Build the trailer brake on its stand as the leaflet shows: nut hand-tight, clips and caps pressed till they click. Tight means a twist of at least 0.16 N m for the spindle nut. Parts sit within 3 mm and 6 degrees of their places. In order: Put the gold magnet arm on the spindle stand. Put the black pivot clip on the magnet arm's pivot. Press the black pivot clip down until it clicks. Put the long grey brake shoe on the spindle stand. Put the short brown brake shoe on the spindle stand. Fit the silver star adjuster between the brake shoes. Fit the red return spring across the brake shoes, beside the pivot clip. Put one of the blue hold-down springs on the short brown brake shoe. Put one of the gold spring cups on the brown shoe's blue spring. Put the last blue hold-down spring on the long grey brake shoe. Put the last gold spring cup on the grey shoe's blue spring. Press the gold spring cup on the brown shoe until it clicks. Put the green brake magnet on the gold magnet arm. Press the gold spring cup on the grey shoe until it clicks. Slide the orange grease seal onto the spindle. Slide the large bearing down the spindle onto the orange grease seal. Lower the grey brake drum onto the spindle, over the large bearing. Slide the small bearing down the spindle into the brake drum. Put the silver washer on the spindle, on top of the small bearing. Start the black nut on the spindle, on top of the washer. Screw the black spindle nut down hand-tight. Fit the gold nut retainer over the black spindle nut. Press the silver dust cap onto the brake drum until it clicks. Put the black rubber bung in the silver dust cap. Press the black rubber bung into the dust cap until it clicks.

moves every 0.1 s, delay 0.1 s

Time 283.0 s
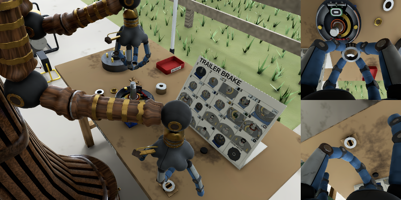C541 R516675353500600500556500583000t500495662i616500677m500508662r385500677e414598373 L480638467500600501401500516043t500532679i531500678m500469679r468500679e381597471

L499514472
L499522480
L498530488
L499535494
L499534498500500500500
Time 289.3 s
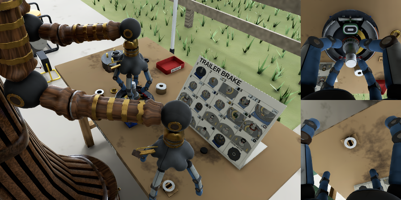C541 R516675353500600500556500583190t500394680i610500679m500604681r390500679e414598373 L480661453500600501401500516066t500543679i543500679m500457679r457500679e378597469

Rt500504499i496500500m500499498r504500500 L499499500t500503500i503500500m500497500r497500500
Rt500511500i491500500m500491499r510500500 L499495500t500508500i509500500m500491500r491500500
R499501500500501500500t500513500i488500500m500489500r512500500 L499489500t500513500i514500500m500486500r486500500
R499502500t500509500i489500500m500488500r512500500 L499480500t500516500i517500500m500483500r483500500
R499502500500501500500t500505500i489500500m500488500r512500500 L498473502t500517500i518500500m500482500r482500500
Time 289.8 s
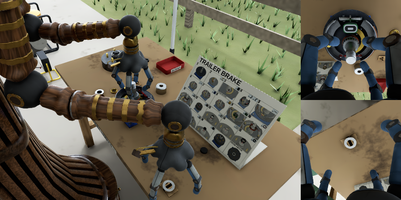C541 R516676353500600500557500582176t500403679i599500679m500599679r402500679e414598373 L480657453500600501401500516087t500554679i553500679m500447679r447500679e378597469

R499502499500502500500t500504500i489500500m500489500r512500500 L497470507t500517500i518500500m500482500r482500500
R499503499500502500500t500504500i489500500m500489500r512500500 L495472513t500517500i518500500m500482500r482500500
R499504500500502500500t500506500i489500500m500488500r512500500 L491480522t500517500i518500500m500482500r482500500
R499504500500503500500t500508500i489500500m500488500r512500500 L488489531t500518500i518500500m500482500r482500500
R499504500500504499500t500509500i489500500m500488500r512500500 L486497538t500518500i518500500m500482500r482500500
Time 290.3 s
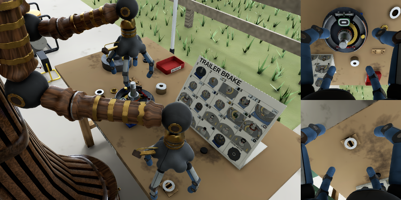C541 R516677353500600500560500580149t500412679i582500679m500580679r420500679e415598373 L478643461500600501401500516143t500581679i581500679m500419679r419500680e378597470

R499504500500504499500t500509500i489500500m500488500r512500500 L485501543t500516499i518500499m500482499r482500499
R499505500500503500500t500509500i488500500m500488500r512500500 L484504544t500516499i518500499m500482499r482500499
R500505500500504500500t500509500i488500500m500488500r512500500 L484506543t500513499i515500499m500486499r485500499
R500506500500505500500t500509500i488500500m500488500r512500500 L485508542t500508500i509500500
R499507500500505500500t500510500i488500500m500488500r512500500 L485509542
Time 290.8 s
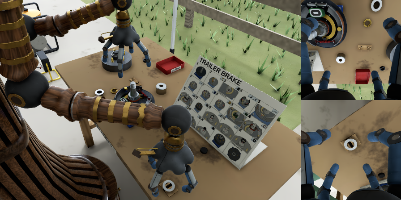C541 R516679353500600500566500575117t500426679i565500679m500562679r438500679e415598373 L470644485500600501401500516195t500608678i608500678m500392679r392500679e371598470

R499507500500505500500t500512500i488500500m500488500r512500500 L485511542t500502500
R499506500500505500500t500512500i487500500m500488500r512500500 L485512542t500501500
R499506499500505499500t500512500i487500500m500488500r512500500 L486512541
R499507499500505499500t500513500i487500500m500489500r510500500 L486512541
R499508499500505500500t500513500i494500500m500494500r505500500 L486512541500500499500
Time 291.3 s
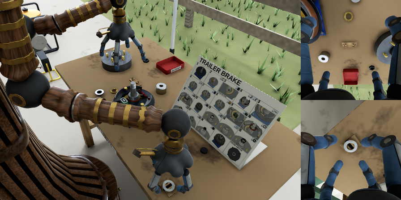C541 R516683353500600500573500568080t500445679i546500679m500544679r456500679e415598373 L463650508500600500401500516195t500610679i610500679m500391678r390500679e368599472

R500508499500504500500t500513500i495500500m500496500r503500500 L486512541
R500508500500504500500t500503499i493500498m500494498r506500498 L485512542
R499509500500504500500t500510495i482500493m500483493r518500493 L485512542
R499509499500503500500t500502500i499500500m500499500r501500500 L485512541
R500508499500502500500t500509498i493500497m500493497r507500497 L486511541
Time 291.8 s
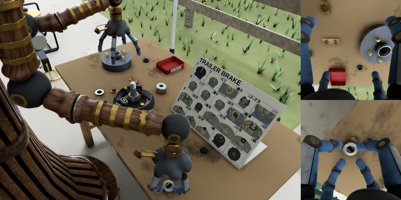C541 R516688353500600500578500562050t500461676i530500676m500530675r470500675e416598373 L456657531501600500401501517195t500610679i610500679m500391678r390500679e369598475

R500507500500502500500t500512496i487500494m500487494r512500494 L485512541
R499506500499502499500t500497501i506500502m500506502r494500502 L486512541
R499506500499502499500t500494503i512500505m500512505r488500505 L486514540
R499506500500502500500 L487515538
R500506499 L488521531
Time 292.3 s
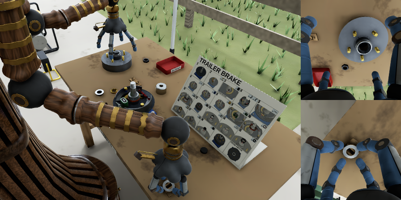C541 R517691353500600499581501559054t500462678i535500678m500535678r465500678e417599373 L449664554501600499401501517195t500610679i610500679m500391678r390500679e373597482

R499506499i502500500 L492525523
R499505500 L494528513
R499504500 L497527505
R499503499 L498521501
R499502499 L499514499
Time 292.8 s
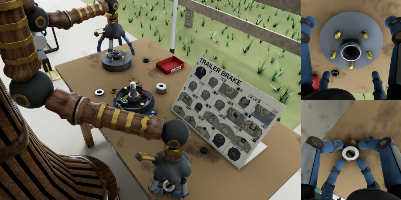C541 R517693353500600499581501559058t500461679i539500679m500538679r462500679e418599373 L446678564500600500401500517195t500610679i610500679m500391678r390500679e377596488

hold
R499501500
L499501499
hold
hold
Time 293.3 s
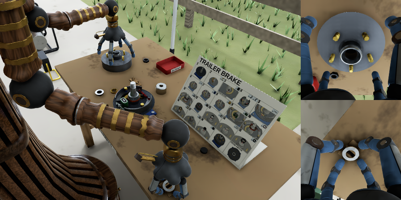C541 R517694353500600499581500559058t500461679i539500679m500538679r462500679e418599373 L446680564501600500401500516195t500610679i610500679m500391678r390500679e376596487

hold
L499502500
L499504500
L499506499
L499506499
L499506500
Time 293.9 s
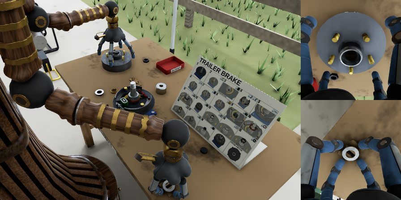C541 R517694353500600499581501559058t500461679i539500679m500538679r461500679e418599373 L446682563500600500401500516195t500610679i610500679m500391678r390500679e377596488

L499506500
L499506499
L499506499
L499505500
L499505500
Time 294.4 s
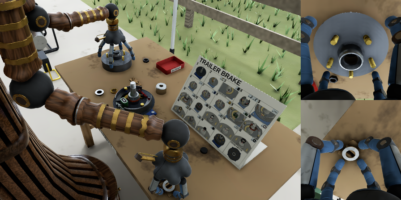C541 R517694353500600499581501559058t500461679i539500679m500538679r461500679e418599373 L446685564500600500401500516195t500610679i610500679m500391678r390500679e377595488

L499506499
L499507499
L500505499
L500503500
hold
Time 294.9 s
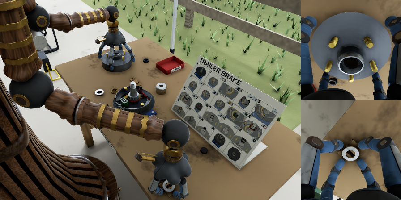C541 R517694353500600499581501559058t500461679i539500679m500538679r461500679e418599373 L446688564500600500401500516195t500610679i610500679m500391678r390500679e377595488

hold
Lt500498500i499500500m500502500r502500500
Lt500494500i495500500m500506500r506500500
hold
Lt500496500i495500500m500506500r505500500
Lt500497500i496500500m500506500r505500500
L499500499t500497500i495500500m500506500r505500500
Lt500499501i497500501m500504501r504500501
Lt500488503i481500504m500521504r520500504
Lt500476505i464500505m500538505r537500505
Lt500471504i455500503m500546502r546500503
Lt500471504i456500503
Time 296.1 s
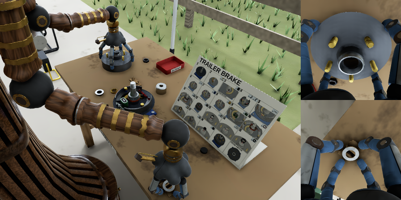C541 R517694353500600499581500559058t500461679i539500679m500538679r462500679e418599373 L446688564500600500401500516182t500602680i601500680m500400679r399500679e378595489

Lm500545502
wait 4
L499499500
L499498500
L499495500
L499493500
L499489500
L499485500
L500480501
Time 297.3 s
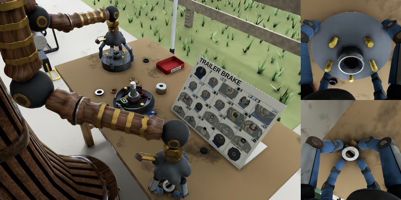C541 R517694353500600499581501559058t500461679i539500679m500538679r461500679e418599373 L446688563500600500401500517182t500602680i600500680m500400679r399500679e377596488

L502476501
L502468500
L501471499
L500481500
L499491500499500500500
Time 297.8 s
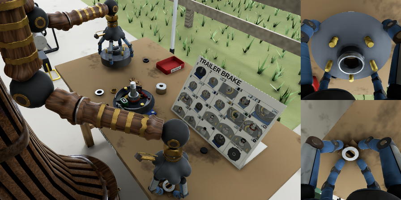C541 R517693353500600499581501559058t500461679i539500679m500538679r461500679e417599373 L446679564501600500401501516182t500602680i600500680m500400679r400500679e376596487

L500492500
hold
L500490499
L499487499
L500484499
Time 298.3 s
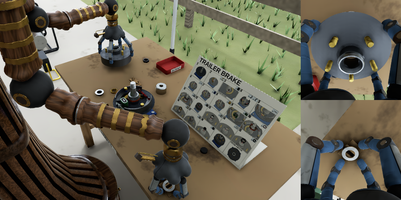C541 R517694353500600499581501559058t500461679i539500679m500538679r461500679e417599373 L446678564501600499401501516182t500602680i600500680m500401679r400500679e376596487

L501479496
L502475493
L503472488
L505471482
L507473476
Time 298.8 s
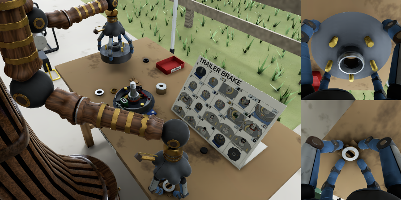C541 R517694353500600499581501559058t500461679i539500679m500538679r461500679e417599373 L447671561501600500401501516182t500602680i600500680m500401679r399501679e375596485

L508475473
L509476472
L509476472500500500500
L508477472
L508478472
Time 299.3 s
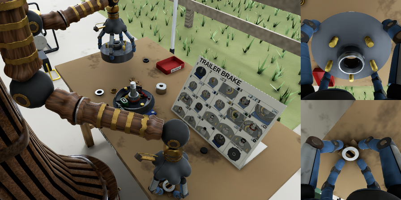C541 R517694353500600499581501559058t500461679i539500679m500538679r461500679e417599373 L451661547501600500401501516182t500602680i600500680m500401679r400501679e371598480

L508478471
L508478472
L508477473
R499501499 L508477472
L507477472
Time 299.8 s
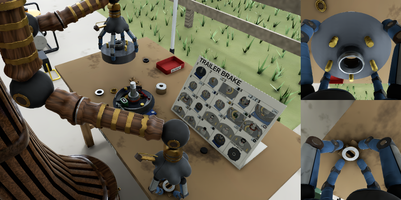C541 R517694353500600499581501559058t500461679i539500679m500538679r461500679e418599373 L456653532501600500401501516182t500602680i600500680m500401679r400501679e369598476

L507478472
L507478471
L508477471
L508477471
L508477472
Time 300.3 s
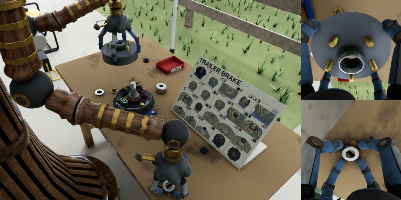C541 R517694353500600499581501559058t500461679i539500679m500538679r461500679e418599373 L460645516501600500401501516182t500602680i601500680m500401679r400501679e368599473

L508479471
L508480472
L508482471
L509485471
L509488470
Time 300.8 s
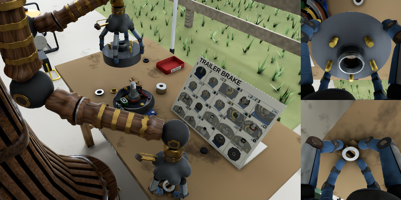C541 R517694353500600499581501559058t500461679i539500679m500538679r461500679e418599373 L465638500501600500401501516182t500602680i600500680m500401679r400501679e369598472

L510490470
L510491469
L509492469
L509492469
L510492469
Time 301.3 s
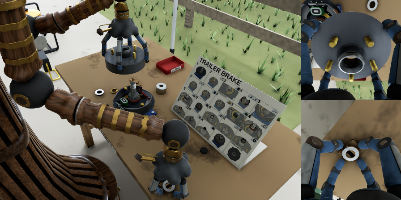C541 R517694353500600499581501559058t500461679i539500679m500538679r461500679e418599373 L471637484501600500401500516182t500602680i600500680m500401679r400501679e372598471

L510492469
L510492469
L509492469
L509492469
L508494472
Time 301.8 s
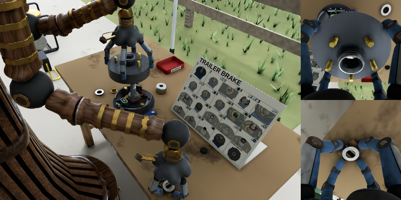C541 R517694353500600499581501559058t500461679i539500679m500538679r462500679e418599373 L476637466500600500401500516182t500602680i600500680m500401679r400501679e377597470

L507497475
L505504481
L503509487
L500512493
L499512497
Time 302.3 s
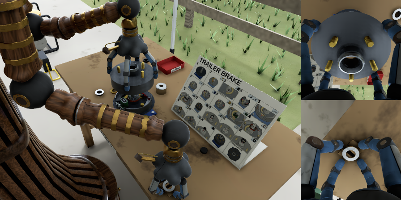C541 R517694353500600499581501559058t500461679i539500679m500538679r461500679e418599373 L480642454500600500401500516182t500602680i601500680m500401679r400501679e380597469

L499508500
L498502501
L499496500
hold
hold
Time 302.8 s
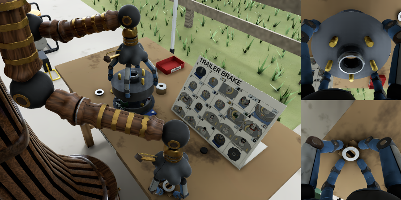C541 R517694353500600499581501559058t500461679i539500679m500538679r461500679e418599373 L480650453501600500401501516182t500602680i600500680m500401679r400501679e379597469

L498491500
L498492500
L498494500
L498496500
L498497500
L498497500
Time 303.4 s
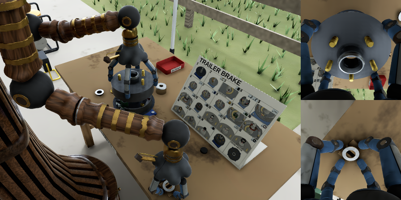C541 R517694353500600499581501559058t500461679i539500679m500538679r461500679e418599373 L480651453501600500401501516182t500602680i600500680m500401679r400501679e378597469

L499497500
L499497500
L499497500
L498497500
L498497500
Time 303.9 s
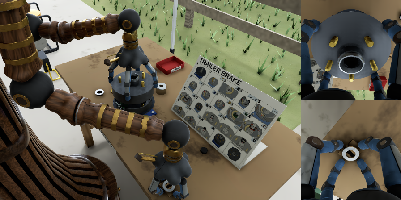C541 R517694353500600499581501559058t500461679i539500679m500538679r461500679e418599373 L480654454501600500401501516182t500602680i600500680m500401679r400501679e378597469

L499497500
L499497500
L499497500
L498497500
L498497500
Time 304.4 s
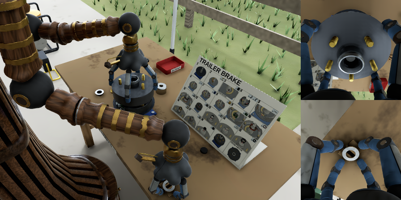C541 R517694353500600499581501559058t500461679i539500679m500538679r461500679e418599373 L480657454501600500401501516182t500602680i600500680m500401679r400501679e377597469

L498498500
L499498500
L499497500
L499496499
hold
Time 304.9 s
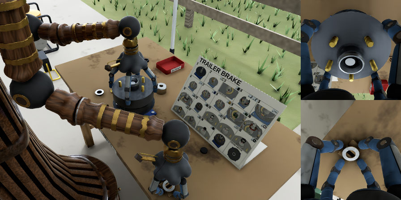C541 R517694353500600499581501559058t500461679i539500679m500538679r461500679e418599373 L480660454501600500401501516182t500602680i600500680m500401679r400501679e377597469

hold
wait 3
L499492500
L500493499
L500494499
L499495499
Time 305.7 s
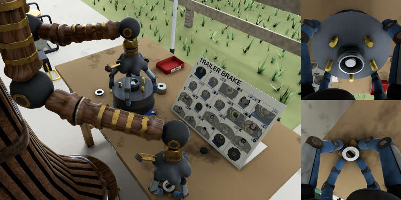C541 R517694353500600499581501559058t500461679i539500679m500538679r461500679e418599373 L480661453501600500401501516182t500602680i600500680m500401679r400501679e377597469

L498496500
L498496500
L499496500
L499496500
L499497499
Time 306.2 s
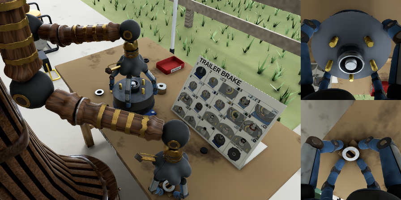C541 R517694353500600499581501559058t500461679i539500679m500538679r461500679e418599373 L480663453501600500401501516182t500602680i600500680m500401679r400501679e377597469

L499498499
L499497500
L499496500
L499497500
L499498500
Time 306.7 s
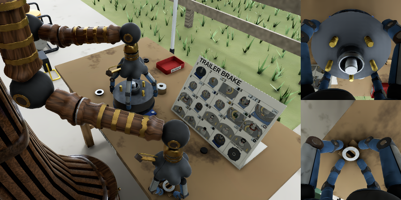C541 R517694353500600499581501559058t500461679i539500679m500538679r461500679e418599373 L481666453501600500401501516182t500602680i600500680m500401679r400501679e377597469

L499497500
L499496500
L498495500
L498495500
L499495500
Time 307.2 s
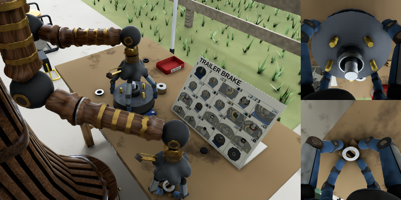C541 R517694353500600499581501559058t500461679i539500679m500538679r461500679e418599373 L480669453501600500401501516182t500602680i600500680m500401679r400501679e377597469

L498492500
L499492500
L499492500
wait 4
L499493499
L499494499
L499495499
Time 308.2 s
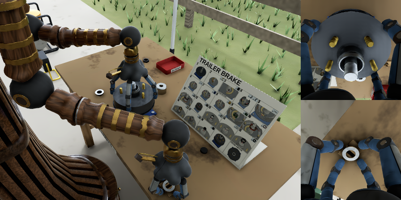C541 R517694353500600499581501559058t500461679i539500679m500538679r461500679e418599373 L480669453501600500401501516182t500602680i600500680m500401679r400501679e377597469

hold
L499497500
hold
L499498499
L499499499
L499500499
L498501499
L499492500500500500500
hold
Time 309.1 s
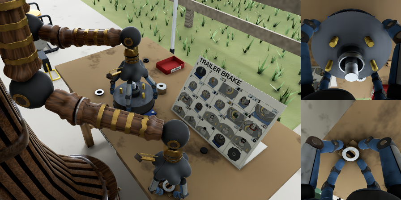C541 R517694353500600499581501559058t500461679i539500679m500538679r461500679e418599373 L481669453501600500401500516182t500603680i600501680m500401679r399501679e378597469

hold
hold
hold
hold
L498501499t500478504i465500504m500536503r536499504
Lt500491502i487500503m500513503r514500503
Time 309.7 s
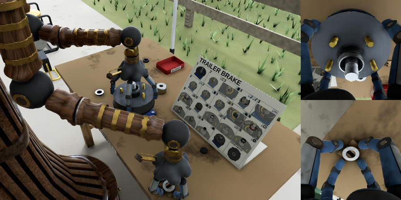C541 R517694353500600499581501559058t500461679i539500679m500538679r461500679e418599373 L481669453500600500401500516182t500602680i600501680m500401679r400501679e378597469

Lt500500501i500499500m500499500r500499500
Lt500501500i501500500m500499500r499500500
Lt500501500i501500500m500499500r499500500
Lt500501500i502500500m500498500r499500500
Lt500504500i505500501m500494501r496500501
Lt500505499i505500500m500492500r494499500
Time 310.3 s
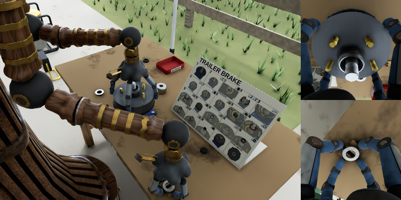C541 R517694353500600499581501559058t500461679i539500679m500538679r461500679e418599373 L481669453500600500401500516189t500606680i604501679m500397679r396501679e378597469

Li504500500m500495500
hold
Li501499499
hold
Lt500499500
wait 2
L499498500
L499495500
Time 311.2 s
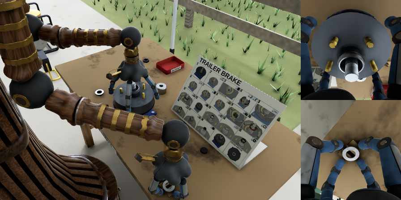C541 R517694353500600499581500559058t500461679i539500679m500538679r461500679e418599373 L480669453500600500401500516195t500609679i609500679m500390679r390500679e377597469

L499490500
L499485500
L499480500
L499475500
L499473500
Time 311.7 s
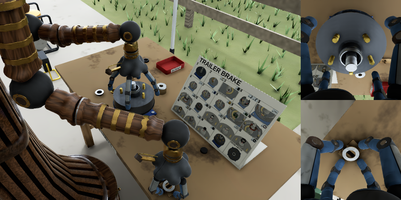C541 R517694353500600499581501559058t500461679i539500679m500538679r461500679e418599373 L480663453501600500401501516195t500609679i609500679m500390679r390500679e377597469

L499473500
L499477500
L499483500
L499491500
hold
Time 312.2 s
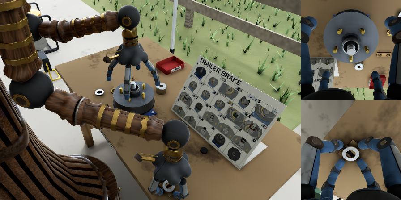C541 R517694353500600499581501559058t500461679i539500679m500538679r461500679e418599373 L480649453501600500401501516195t500609679i609500679m500390679r390500679e379597469

hold
L495498502t500497500i497500500m500502500r502500500
L490495506t500492500i492500500m500508500r508500500
L483494511t500488500i488500500m500511500r512500500
L475495515t500490500i488500500m500511499r511500500
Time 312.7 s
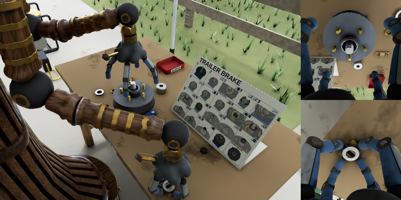C541 R517694353500600499581501559058t500461679i539500679m500538679r461500679e418599373 L479647455501600500401500516192t500606679i605500679m500394679r394500679e377597469

L468497520t500493500i488500500m500510499r511500500
L464499523500500500500t500495500i488500500m500511500r511500500
L462501525t500495500i488500500m500512500r511500500
L461504526t500494500i488500500m500512500r511500500
L461506526t500492500i488500500m500512500r511500500
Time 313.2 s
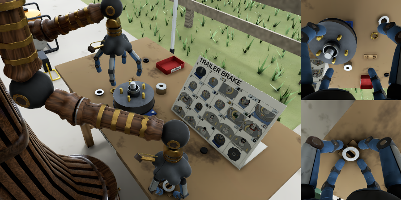C541 R517694353500600499581500559058t500461679i539500679m500538679r461500679e418599373 L462645466501600499401501516160t500592679i586500679m500412679r412500679e360599465

L461507524t500492500i488500500m500512500r511500500
L464512522t500491500i488500500m500512500r512500500
L468519521t500491500i488500500m500512500r512500500
L473527519t500491500i488500500m500512500r512500500
L476534517t500491500i488500500m500512500r512500500
